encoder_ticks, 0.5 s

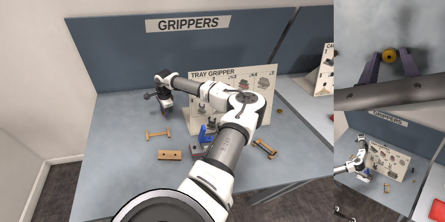R joints 46 92 -104 89 -87 76 -69, 799 -29 14, 0 0 -100, 93 36 0, 38. Torso joints 684. Base. Camera 249 -5 625, 67 -5 -74, -7 -100 0
2574,3099,867,3057,1056,2913,1260,38,684,0,0,2048

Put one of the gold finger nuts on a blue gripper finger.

2573,3099,866,3056,1055,2912,1260,0,684,0,0,2048
